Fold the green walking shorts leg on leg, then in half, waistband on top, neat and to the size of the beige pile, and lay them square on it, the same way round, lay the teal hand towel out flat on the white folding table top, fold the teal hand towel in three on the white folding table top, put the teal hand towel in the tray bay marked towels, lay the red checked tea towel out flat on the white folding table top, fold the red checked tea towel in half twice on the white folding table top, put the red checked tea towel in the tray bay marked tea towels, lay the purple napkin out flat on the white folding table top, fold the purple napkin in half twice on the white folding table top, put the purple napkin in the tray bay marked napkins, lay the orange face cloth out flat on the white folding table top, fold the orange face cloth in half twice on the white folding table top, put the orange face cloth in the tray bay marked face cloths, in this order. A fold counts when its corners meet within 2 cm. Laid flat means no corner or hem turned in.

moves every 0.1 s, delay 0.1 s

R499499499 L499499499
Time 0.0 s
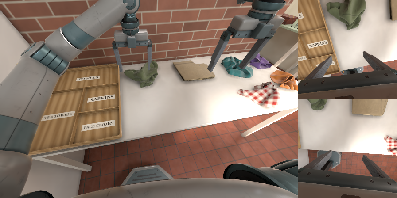C551 R578568345500600500599500512128e629483278 L480585365500600500599500511128e410552330 E493551

B503497501
B510489504
B520479507
B529470510
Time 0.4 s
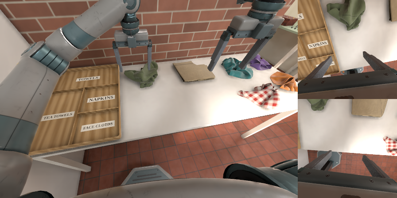C551 R578568345500600500599500512128e630484281 L480584366500600500599500511128e412552332 E494551

B537462513
B542457515
B543456515
B541458514
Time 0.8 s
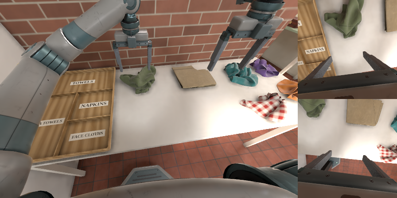C551 R578569345500600500599500512128e628483278 L480585365500600500599500511128e410552330 E493551

B537462513
B530468511
B522477508
B512488505
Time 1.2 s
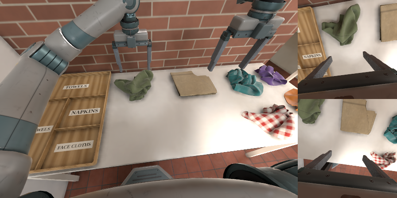C552 R577569344500600499599500512128e627483276 L479585365500600500599500511128e409551328 E493551

hold
hold
hold
R501500500
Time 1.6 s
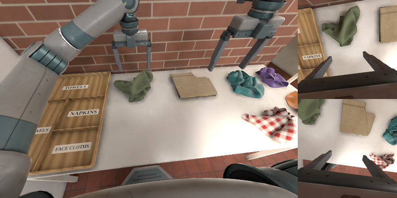C551 R577568344500600500599500512128e629483279 L480584365500600500599500512128e410552331 E493551

hold
hold
hold
hold
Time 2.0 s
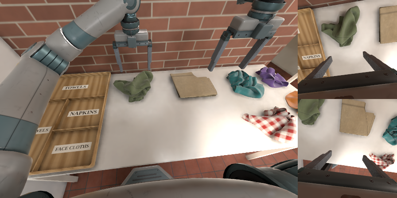C551 R577569344500600500599500512128e629483278 L480585365500600500599500511128e410551330 E493551

L496502502500505500500e497495499
L495507508500510500493e494490498
R500500500 L491512516500516500500e491487497
L487515521500520500497e491487497
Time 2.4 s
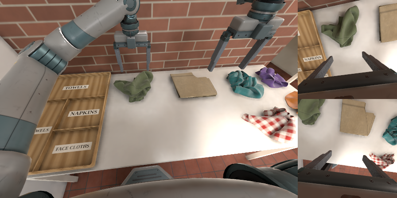C551 R578569345500600500599500512128e629483279 L479587367500600499600500503121e409549330 E493551

L484517525500522500500e490487496
L483518526501524499495e492487497
R499499498 L483520526501524499500e493489497
L483520527501525499496e496491498
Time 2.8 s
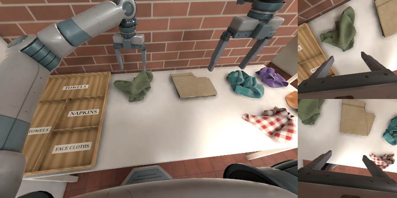C551 R578568345500600500599500512128e629483279 L475592374500600499598500482113e407546329 E493551

L483519528501525500500e500495500
L483518528501525500496
L483518529501525500500
L483520528501524500496
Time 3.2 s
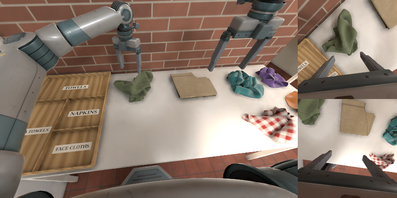C551 R578569345500600500599500512128e629484279 L469600385500600499588500453105e406545329 E493551

L484520528501524500500
L484520527501525500496
L484520526501525500500
L483520526501525500496
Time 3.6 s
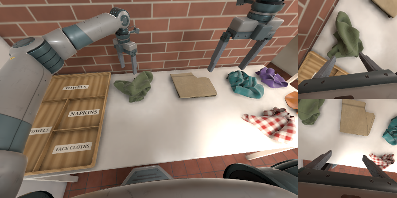C551 R578569344500600500599500512128e629484279 L465605392500600499575500434097e408548330 E493551

L483519527501525500500
L484517526501524500500
L486515523501521500500
L489512518501516500500
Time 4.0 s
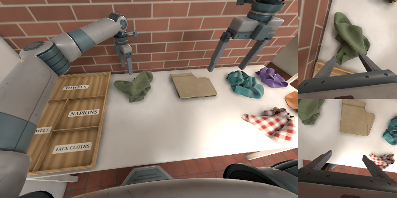C551 R578569344500600500599500512128e629484279 L460612401500600499555499416093e412551331 E493551

L493507511501511500500
L496503505501506500503
hold
L499499500500500500494
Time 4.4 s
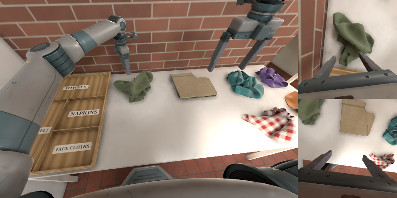C551 R578569344500600500599500512128e629484278 L458614405500600500544500410096e415552331 E493551

L499499499
hold
hold
hold
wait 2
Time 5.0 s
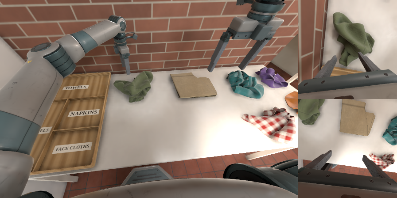C551 R578569344500600500599500512128e629484279 L458614405500600500544499410090e415552332 E493551

L499498498
hold
hold
L499498498
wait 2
L502502500501496499497
L504506503502492498491
L507511505504487497500
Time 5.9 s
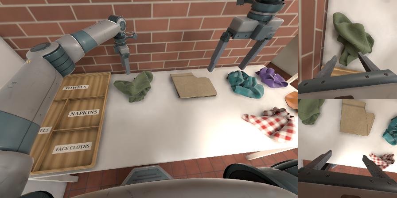C551 R578569344500600500599500512128e629484279 L458614405500600500545500411087e415552331 E493551

L509513507505483497493
L511515509505480496500
L512516510505479496494
L512517511505479496500e507510501
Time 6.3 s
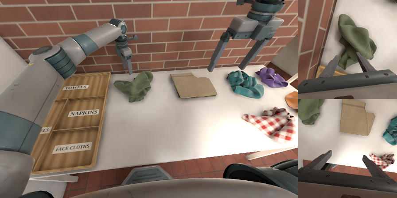C551 R578569344500600500599500512128e629484279 L462619408504600505561502421067e415556331 E493551

L511518512506479496494
L510519511506478496500
L509518510506478495494
L509518509505479495500
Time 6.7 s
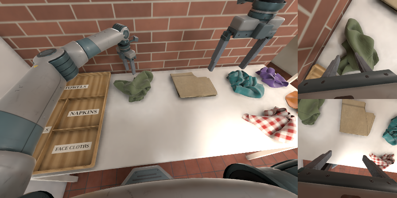C551 R578568344500600500599500512128e629483278 L465623412505599511576503435062e416557332 E493551

L510517510505479495494
L511517511505479496500
L511517511505479496496
L509515509505482496500
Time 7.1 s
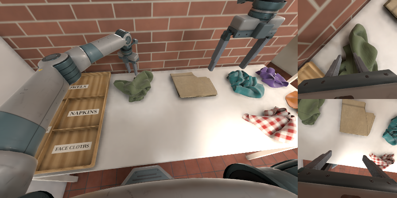C551 R578568344500600500599500512128e629483278 L468629415507598518589502455050e417562331 E493551

L506511508504485497500
L503506504503491498500
hold
hold
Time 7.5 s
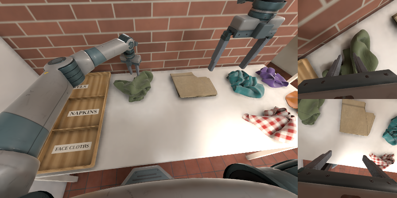C551 R578568344500600500599500512128e629483278 L471633418506597523596500471046e419565331 E493551

hold
hold
hold
L495505500
L492510502
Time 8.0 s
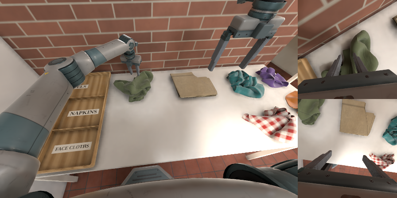C551 R578568344500600500599500512128e629483278 L471633418506597524596500472046e418565331 E493551

L489517503
L489520504500499499500
L491522504
L495523502e510510501
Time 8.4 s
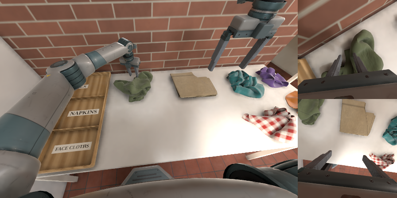C551 R578568344500600500599500512128e629483278 L468639420507597523596500473046e418568331 E493551

L498521501500500500500
L500519500
L501517498
L502515498
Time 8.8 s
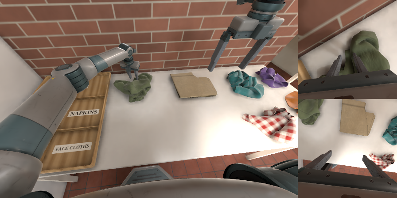C551 R578569344500600500599500512128e629483278 L467647420507597523596500473046e421572331 E493551

L502512498
L501510498
L500507498
L500507498
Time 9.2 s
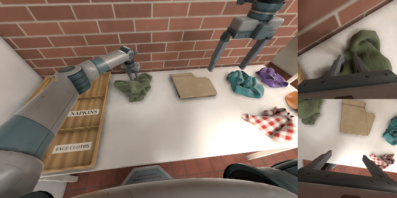C551 R578569344500600500599500512128e629484279 L468649420507597523596499473045e421573331 E493551

hold
L500506498
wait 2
L499499498
L499492498500500501497
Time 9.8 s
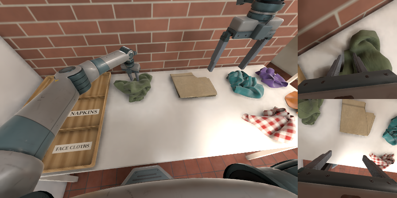C551 R578569345500600500599500512128e629484279 L468650421508597523596499473045e422574331 E493551

L497484498
L493476499
L487472501
L483473503
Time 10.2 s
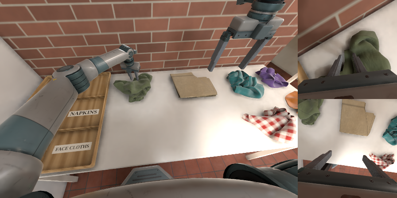C551 R578569345500600500599500512128e629483278 L468646420507597523596499473042e420572330 E493551

L481480503
L482487504
L486499503
L490509502
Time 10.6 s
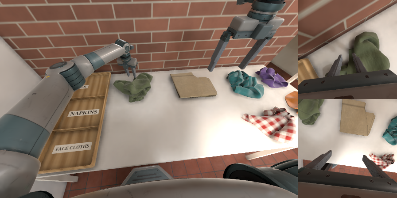C551 R578569344500600500599500512128e629483278 L462639422507597523596500473042e417569331 E493551

L495517500
L498519500
L499514499
L499508499
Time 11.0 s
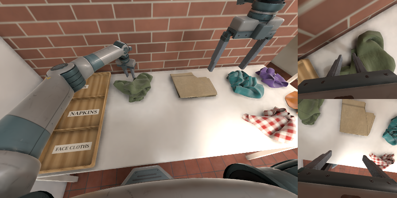C551 R578569344500600500599500512128e629484278 L461644422507597523596500473042e418572330 E493551

hold
hold
hold
L503500498
L507502497
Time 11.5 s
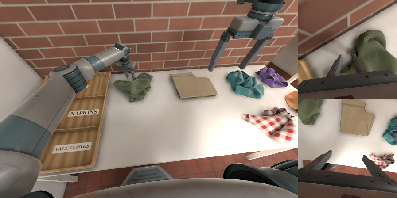C551 R578569344500600500599500512128e629484278 L460646422507597523596500473042e418572330 E493551

L512503496
L516503495
L518502494e511500502
L518502493e510500502
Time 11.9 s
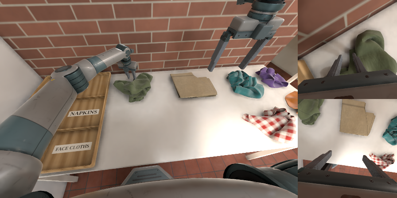C551 R578569344500600500599500512128e629484278 L463647422507597523596500473042e420573330 E493551

L514503493e508500501
L509504494
L504506496
L501507497
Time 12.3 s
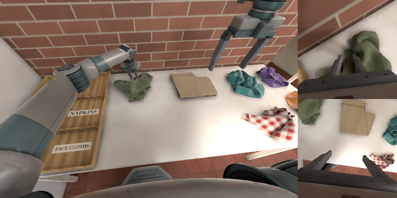C551 R578568344500600500599500512128e629483278 L469648420507597523596500473042e421572331 E493551

L500507498
L500506498
hold
hold
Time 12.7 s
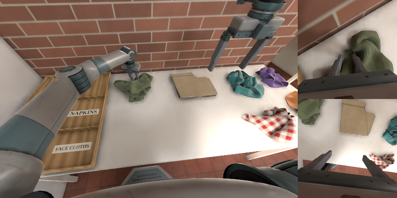C551 R578569344500600500599500512128e629483278 L469650420507597523596500473042e422573331 E493551

hold
hold
L499502498500500500493
hold
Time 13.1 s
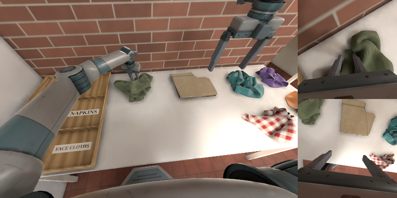C551 R578569345500600500599500512128e629483279 L469650420507597523596499473035e422574331 E493551

hold
hold
L499503498500500501493
hold
hold
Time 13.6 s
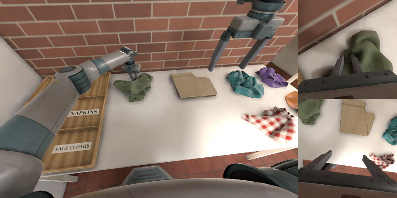C551 R578569345500600500599500512128e629483279 L469650420507597523596499473028e422574331 E493551

hold
L498502499500500500493
hold
hold
